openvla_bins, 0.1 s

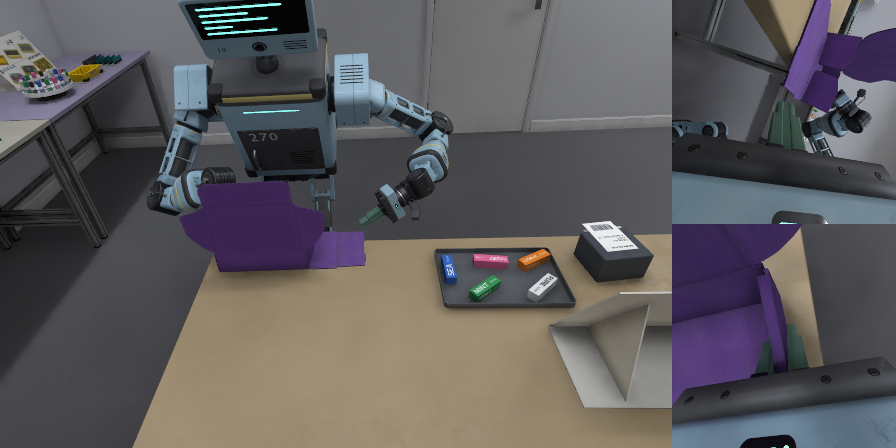R -315 84 1194, 4 99 14, -100 3 4, 9. L 84 -6 1282, -82 57 -1, -43 -62 -66, 0. Base. Camera 782, -6 -80 -60

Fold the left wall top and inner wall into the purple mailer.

128 128 128 128 128 128 0 127 137 128 128 126 128 0 128 128 128
